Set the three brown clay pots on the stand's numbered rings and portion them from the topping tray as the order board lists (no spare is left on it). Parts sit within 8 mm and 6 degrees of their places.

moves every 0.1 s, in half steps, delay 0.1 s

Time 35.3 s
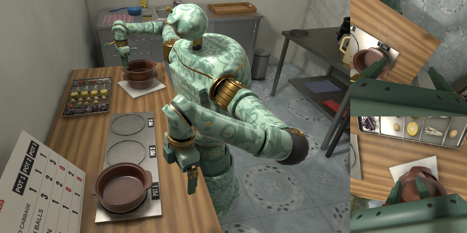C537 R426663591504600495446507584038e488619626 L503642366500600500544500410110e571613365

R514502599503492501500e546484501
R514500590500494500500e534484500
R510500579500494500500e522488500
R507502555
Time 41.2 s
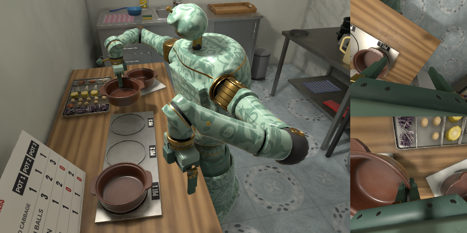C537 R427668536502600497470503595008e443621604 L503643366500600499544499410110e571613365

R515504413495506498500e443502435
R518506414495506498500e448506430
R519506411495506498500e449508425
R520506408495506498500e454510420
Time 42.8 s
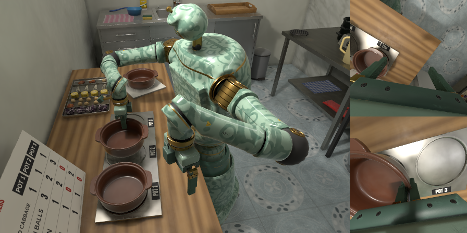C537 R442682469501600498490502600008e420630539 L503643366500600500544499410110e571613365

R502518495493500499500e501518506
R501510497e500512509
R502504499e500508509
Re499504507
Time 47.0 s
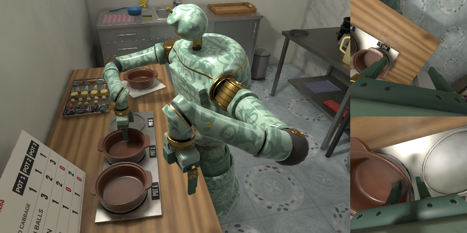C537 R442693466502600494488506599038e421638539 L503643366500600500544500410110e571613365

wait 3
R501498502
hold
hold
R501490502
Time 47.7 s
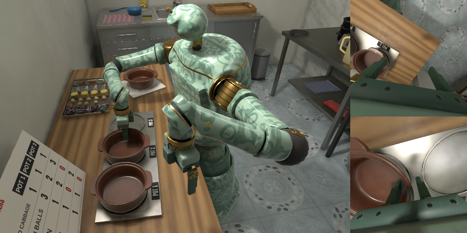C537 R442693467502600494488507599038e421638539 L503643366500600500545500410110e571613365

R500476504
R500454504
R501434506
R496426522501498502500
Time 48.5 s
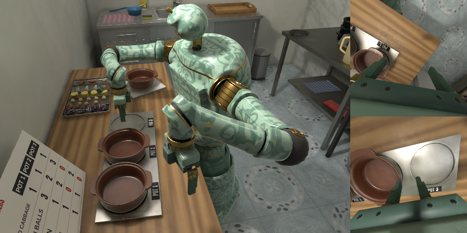C537 R439672482501600494487506599038e419625555 L503643366500600500544500410110e571613365

R471494603500496500500
R471498603502496499500
R474500604
R475502603502498499500
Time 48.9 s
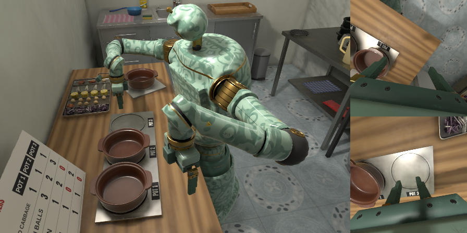C537 R433672502501600493484507599038e423624574 L503643366500600500545500410110e571613365

R478502600502496499500
R482502602
R484500603502498499500
R489500603502498499500
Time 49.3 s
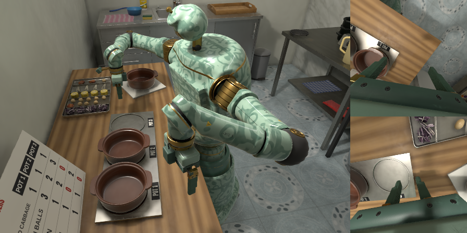C537 R428672527502600493482507598038e439623601 L503643366500600500545500410110e571613365

R494498605503498501500
R497500606503498501500
R500502606502496499500
R504506606
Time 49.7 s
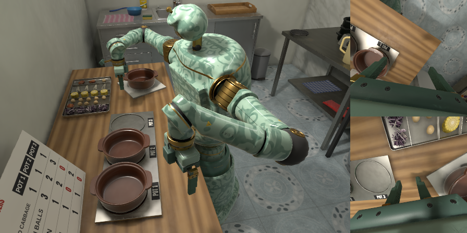C537 R427672547502600494480507598038e454622614 L503643366500600500545500410110e571613365

R507506603502498499500
R509504604e593498535
R513502606503498501500
R516502607
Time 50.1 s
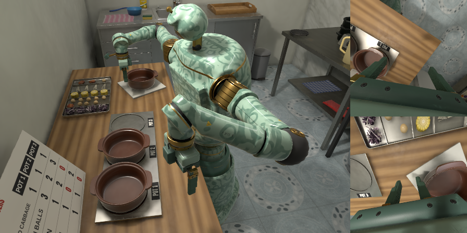C537 R429673572502600494478506597038e481621625 L503643366500600500544500410110e571613365

R517502606502498499500
R520500602502496499500
R522500602e573490502
R520500602e563492499
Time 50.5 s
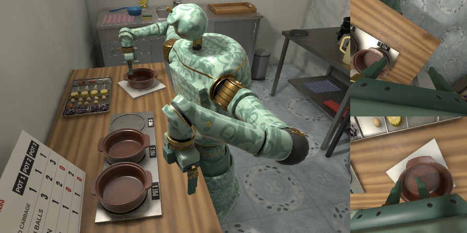C537 R433673592502600494476506597038e495618627 L503643366500600500544500410110e571613365

R518502603500498500500e552488495
R517506602e540486495
R516514595502498499500e529492496
R517528575
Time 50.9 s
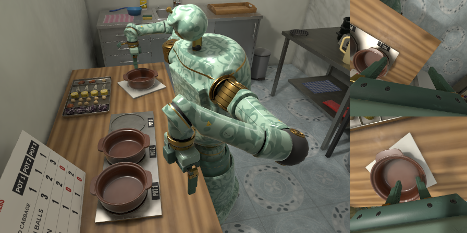C537 R437674615502600494475507597038e507616626 L503643366500600500545500410110e571613365

R514540549503498501500
R508546523
R503548505
R502548499
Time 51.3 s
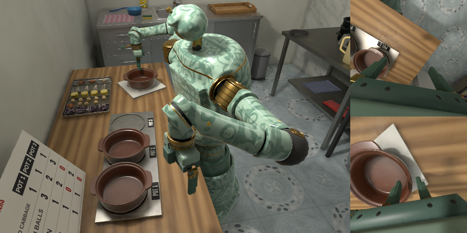C537 R440684624503600495474506596038e510618626 L503643366500600500545500410110e571613365

R503546496e498522501
R503538496e498522501
R501526497
R499512498
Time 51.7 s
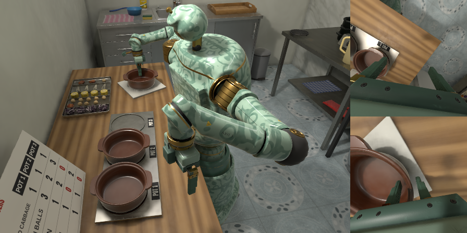C537 R440693623503600495474506596038e509622626 L503642366500600500544500410110e571613365

hold
hold
R502500499500500500462
hold
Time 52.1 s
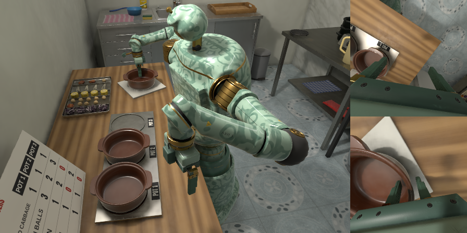C537 R440693623502600495474506596020e509622626 L503643366500600500544499410110e571613365

hold
hold
R502500504
hold
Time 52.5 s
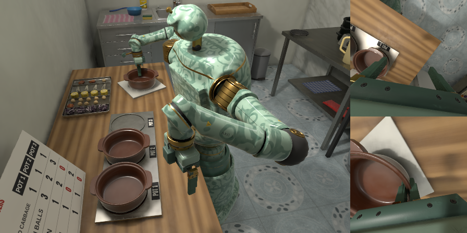C537 R440693622503600493475508597008e509622626 L503643366500600500545499410110e571613365

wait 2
R500494504
R500488504
R501478502
R502468499
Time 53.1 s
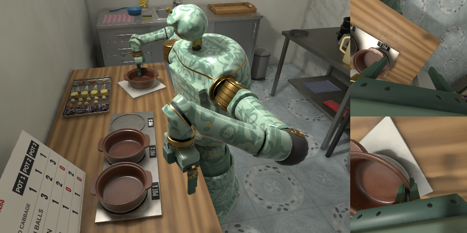C537 R440692623503600495474506596008e509622626 L503643366500600500544499410110e571613365

R502462495
R500454491
R500456482497502499500e502494499
R499464469
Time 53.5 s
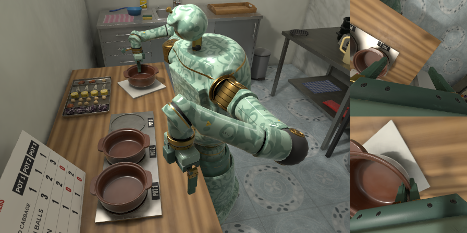C537 R440684622502600497474503596008e511618625 L503642366500600500544499410110e571613365

R498472454
R500480439495502498500
R501486429495502498500
R501490425495502498500
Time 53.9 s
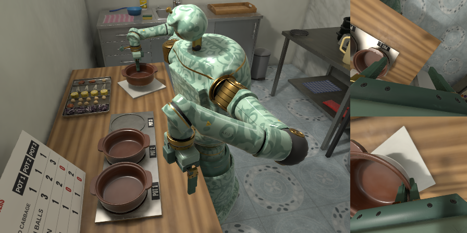C537 R439680611502600498476503597008e509618626 L503642366500600500545499410110e571613365

R499494421495502498500e475516504
R498494420495502498500
R498494420495502498500
R498494420
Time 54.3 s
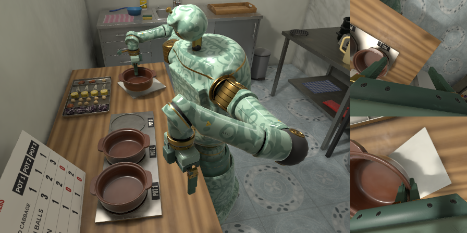C537 R439680596501600498478502598008e504620626 L503642366500600500545499410110e571613365

R499496421495500498500e451516501
R499496421495502498500
R497494420493502499500
R498494420
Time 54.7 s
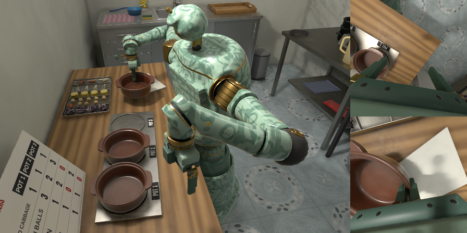C537 R438680577501600498481502598008e489622626 L503642366500600500544499410110e571613365

R498494420495502498500
R498494420
R498492420495500498500
R498492420495500498500
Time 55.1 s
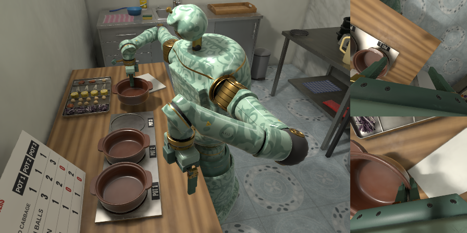C537 R437680559501600498483502599008e470623622 L503643366500600500545499410110e571613365

R498492420495502498500
R497494418
R497494418493502499500
R498494420e428494445
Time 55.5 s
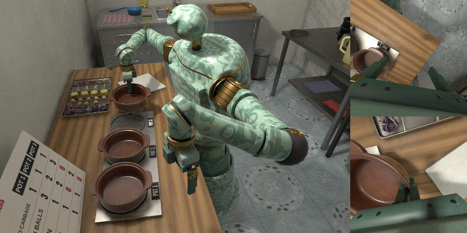C537 R436679542501600498485502599008e451623611 L503643366500600499545499410110e571613365

R497496422495500498500e433492442
R498500427495500498500e441496440
R499512437493502499500e456504451
R498518449e469510462
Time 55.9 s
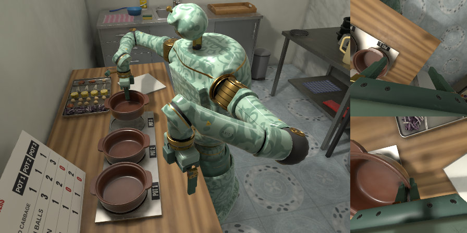C537 R436680527502600498487502599008e439622600 L503643366500600499544499410110e571613365

R497522468e483512477
R499522485e496510493
R499516494e502508504
R499508498e505506506
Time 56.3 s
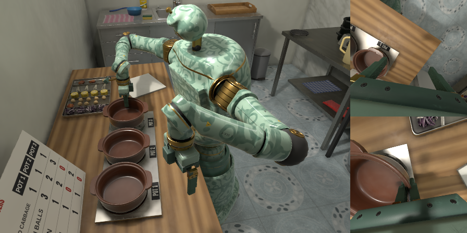C537 R436687520501600498487503599008e433625593 L503643366500600500545499410110e571614365

Re506502508
hold
hold
R502494499493500499500
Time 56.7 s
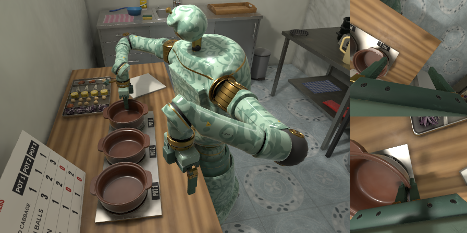C537 R435688520501600497487503599008e433625593 L503643366500600500545499410110e571614365

hold
hold
hold
R501496497493502499500
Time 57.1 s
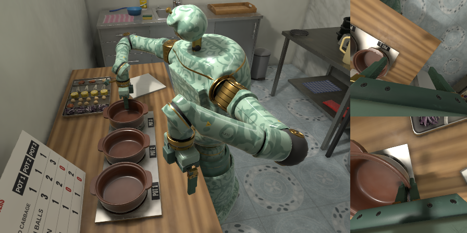C537 R435688520502600496487504599008e433625594 L503643366500600500545499410110e571614365

R504498498
R504500500493504499500
R504502498
R504502498493504499500
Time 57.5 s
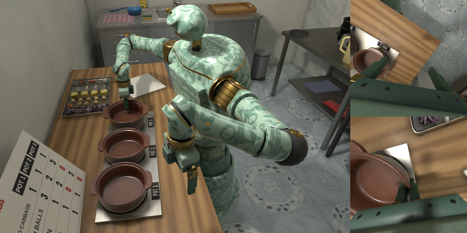C537 R436689520501600494490506599008e434626595 L503643366500600500544499410110e571614365

R505502497493504499500
R505500497
R505500497495502498500
R504502498
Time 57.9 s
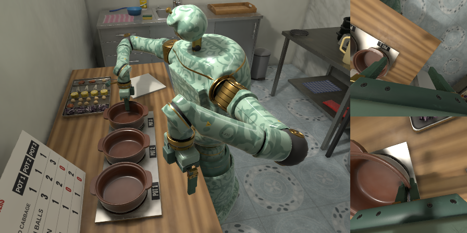C537 R436691519502600493492507599008e434627595 L503643366500600500545499410110e571614365

R502502499
R502502499494500501500
R502502499
R502500499
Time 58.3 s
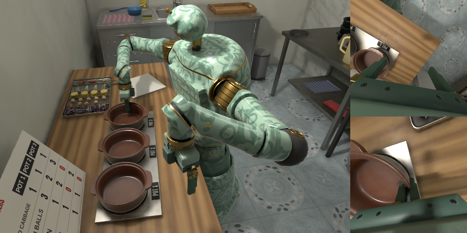C537 R436693519501600493493507599008e434628595 L503643366500600500544499410110e571614365

R502500499
R502502499
R501494502496500500500
R501492502498500501500
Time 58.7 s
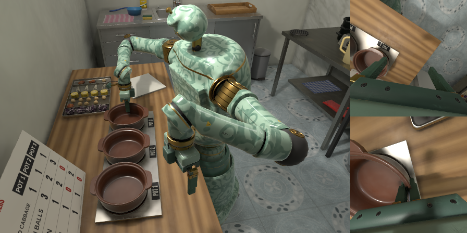C537 R436693519502600492493508599008e435628595 L503643366500600500545500410110e571614365

hold
R501494497496500500500
hold
hold
R502500499500500500530
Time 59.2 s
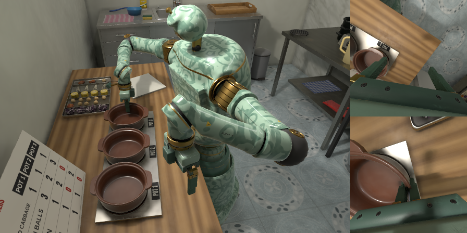C537 R436693519502600492493508599008e435628595 L503643366500600500545499410110e571614365

hold
R503500501500502500500
hold
hold
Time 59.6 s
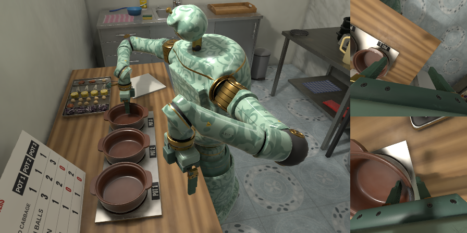C537 R437693519501600493493507600038e434628595 L503643366500600500544499410110e571614365

hold
R500488500
R501474502
R502454504
R498438505500498500500
